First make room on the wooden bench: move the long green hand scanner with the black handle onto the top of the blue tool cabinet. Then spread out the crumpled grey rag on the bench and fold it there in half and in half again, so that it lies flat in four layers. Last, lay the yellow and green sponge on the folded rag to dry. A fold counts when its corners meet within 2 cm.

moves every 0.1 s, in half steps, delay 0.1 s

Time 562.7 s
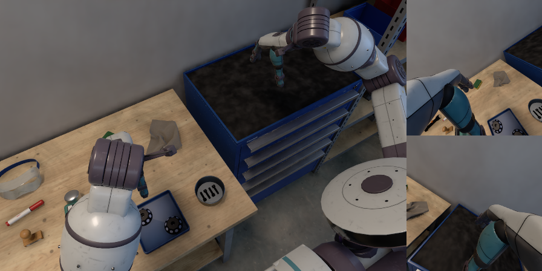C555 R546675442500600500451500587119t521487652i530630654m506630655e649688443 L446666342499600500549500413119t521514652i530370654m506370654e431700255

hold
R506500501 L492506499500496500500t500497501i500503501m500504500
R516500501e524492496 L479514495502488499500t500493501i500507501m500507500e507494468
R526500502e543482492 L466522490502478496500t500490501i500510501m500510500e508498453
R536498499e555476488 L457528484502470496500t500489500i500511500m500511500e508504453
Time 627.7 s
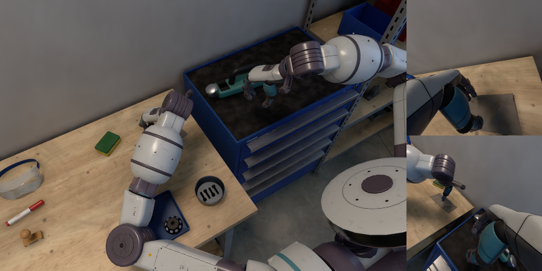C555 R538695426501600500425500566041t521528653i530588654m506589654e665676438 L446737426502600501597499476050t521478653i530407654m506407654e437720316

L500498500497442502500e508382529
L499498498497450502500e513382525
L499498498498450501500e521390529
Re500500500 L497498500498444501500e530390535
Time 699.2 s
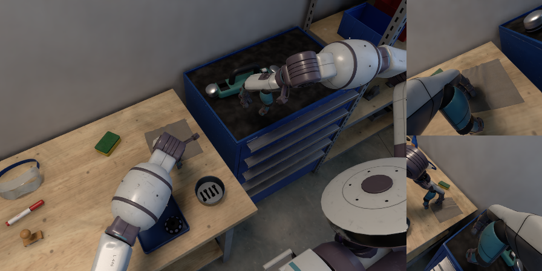C555 R535698421500600501422499563040t521528654i530588655m506588655e663673438 L458748400515599498562489422060t521482653i530402654m506402654e430696270

L497488495
hold
hold
hold
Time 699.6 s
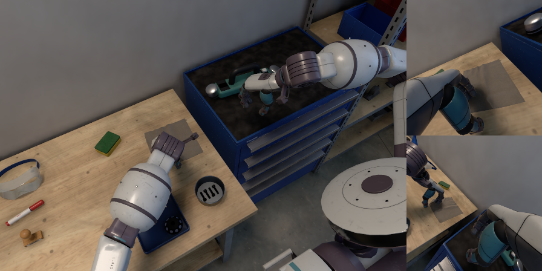C555 R535698421500600501422499563040t521528654i530588655m506588655e663673438 L458746399515599498562490422060t521482653i530402654m506402654e430695269

L499494496
L498488494e501488492
L496488491e501494487
L495492489e501498487
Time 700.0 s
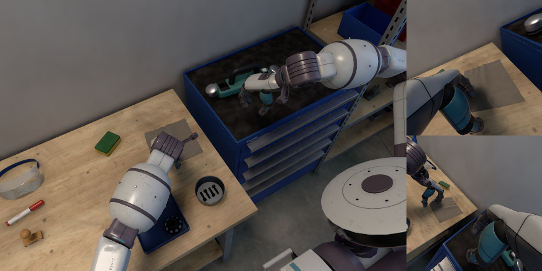C555 R535698421500600501422499563040t521528654i530588655m506588655e663673438 L457744398514599498562490422060t521482653i530402654m506402654e430694267

L495500486
L494500487
L496502491
hold
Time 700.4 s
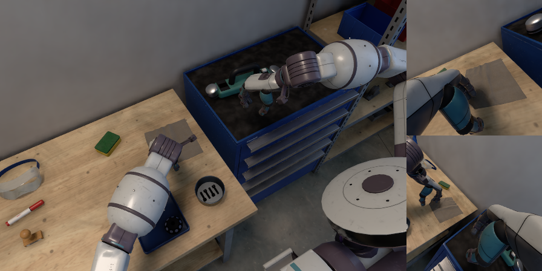C555 R535698421500600501422499563040t521528654i530588655m506588655e663673438 L456744395515599498562489422060t521482653i530402654m506402654e430695265

hold
hold
L497500492
L493502483
L493504480
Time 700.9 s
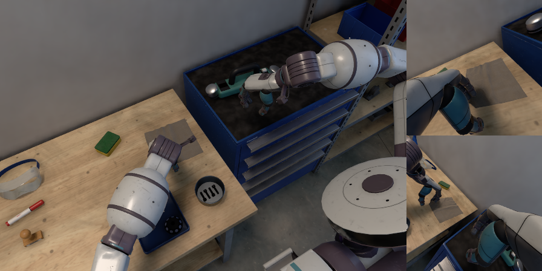C555 R535698421500600501422499563040t521528654i530588655m506588655e663673438 L456745394514599498562489422060t521482653i530402654m506402654e431695263

L493506483
L491508484
L492510486
L496508491
